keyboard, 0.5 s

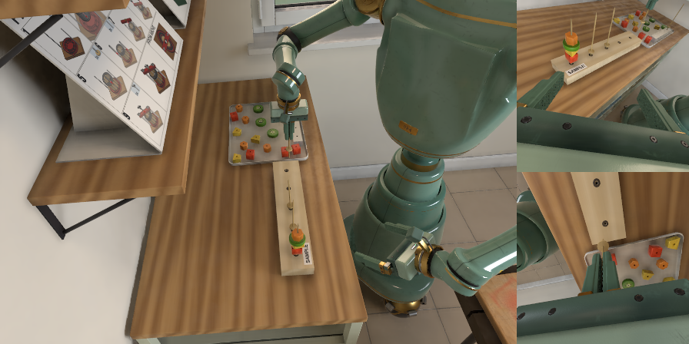R 47 785 913, 0 100 0, -100 0 -3, 3. L 232 780 502, -61 45 65, 73 0 68, 110. Camera 1719, -5 72 69, 100 6 0

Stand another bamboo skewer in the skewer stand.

R> a7 f13 s83 x3
